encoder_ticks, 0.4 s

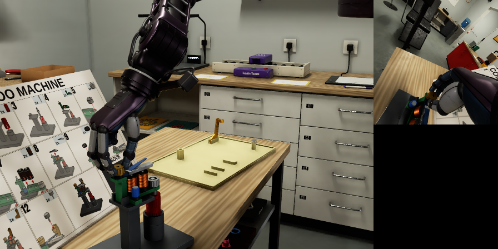R joints 78 14 -113 91 38 -47 73, 502 76 169, -1 -1 -100, 85 53 -1, 11, tips 11 27 104, 20 51 105, 5 51 104, -8 34 51, -17 33 46. Torso joints 889. Base. Camera 435 683 402, -6 -96 -27, -100 7 0
2937,2206,760,3079,2479,1518,2879,11,11,27,104,20,51,105,5,51,104,-8,34,51,-17,33,46,889,0,0,2048

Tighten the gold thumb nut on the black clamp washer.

2912,2189,791,3086,2439,1404,2992,0,17,43,98,18,41,101,5,44,101,-8,34,49,-17,33,44,888,0,0,2048
